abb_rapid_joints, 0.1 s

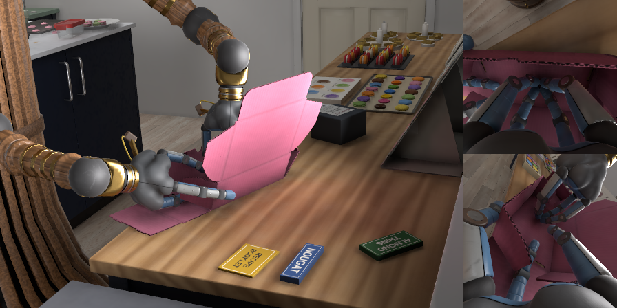R joints 71 -9 -50 100 63 -90 4, 586 -92 841, 37 87 -34, 92 -39 0, 194, tips 0 -98 179, 32 5 189, -1 116 176, -18 2 185. L joints 36 51 -91 95 57 -83 -9, 623 21 823, -1 -18 -98, -38 91 -17, 8, tips 0 13 178, 14 0 179, 0 -14 179, -13 0 179. Torso joints 418. Base. Camera 1238 -1339 1411, -38 86 -34, 92 39 -5
T_ROB_R: MoveAbsJ [70.7,-9.3,-49.8,100.1,63.0,-90.2,4.3], vmax, fine, tool0;
T_ROB_R: g_MoveTo 193.7;
T_ROB_R: Set_thumb [0.0,-97.7,178.9];
T_ROB_R: Set_index [31.5,4.7,189.2];
T_ROB_R: Set_middle [-0.7,115.6,176.0];
T_ROB_R: Set_ring [-18.0,2.4,185.5];
T_ROB_L: MoveAbsJ [36.0,50.8,-91.5,95.2,56.7,-83.3,-8.8], vmax, fine, tool0;
T_ROB_L: g_MoveTo 8.0;
T_ROB_L: Set_thumb [0.0,13.2,178.1];
T_ROB_L: Set_index [14.2,0.1,178.9];
T_ROB_L: Set_middle [-0.4,-14.4,179.2];
T_ROB_L: Set_ring [-13.2,0.2,179.0];
Set_torso [417.8];
Set_base [0.0,0.0,0.0];

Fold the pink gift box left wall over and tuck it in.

T_ROB_R: MoveAbsJ [70.9,-8.6,-50.2,97.7,65.6,-89.8,2.6], vmax, fine, tool0;
T_ROB_R: g_MoveTo 173.6;
T_ROB_R: Set_thumb [0.0,-90.0,179.3];
T_ROB_R: Set_index [32.0,4.8,189.3];
T_ROB_R: Set_middle [0.5,111.6,177.3];
T_ROB_R: Set_ring [-32.2,3.5,189.2];
T_ROB_L: MoveAbsJ [36.0,50.5,-91.6,94.6,56.8,-83.1,-9.2], vmax, fine, tool0;
T_ROB_L: g_MoveTo 19.4;
T_ROB_L: Set_thumb [0.0,24.6,183.4];
T_ROB_L: Set_index [13.9,0.3,179.0];
T_ROB_L: Set_middle [-0.4,-14.3,179.2];
T_ROB_L: Set_ring [-15.2,0.2,179.0];
Set_torso [416.6];
Set_base [-0.1,0.0,0.0];
